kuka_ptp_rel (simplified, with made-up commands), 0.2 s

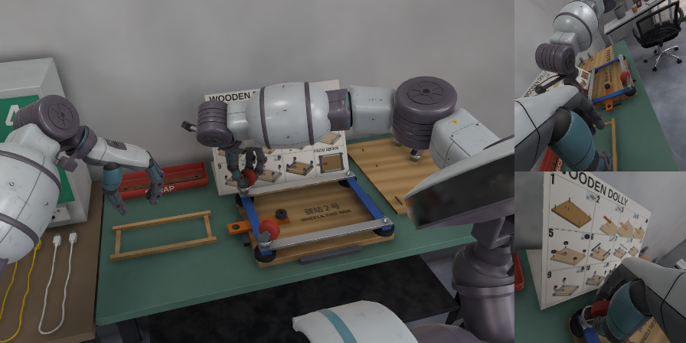R joints 138 -2 -102 72 75 -103 123, 828 160 108, 0 0 -100, 59 -81 0, 22, tips 18 38 152, 31 78 154, 6 82 154. L joints 117 77 -62 99 118 -84 -45, 658 432 214, 0 0 -100, -34 94 0, 42, tips 21 -27 153, 29 -90 155, 5 -89 155. Torso joints 281. Base. Camera -89 341 771, 80 -19 -57, -25 -97 -3

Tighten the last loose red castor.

R: GRIP(22.7)
R: SET_thumb({thumb_x -4.0, thumb_y -8.1, thumb_z 1.0})
R: SET_index({index_x 0.0, index_y 5.1, index_z 1.0})
R: SET_middle({middle_x 0.0, middle_y 4.1, middle_z 1.0})
L: GRIP(42.1)
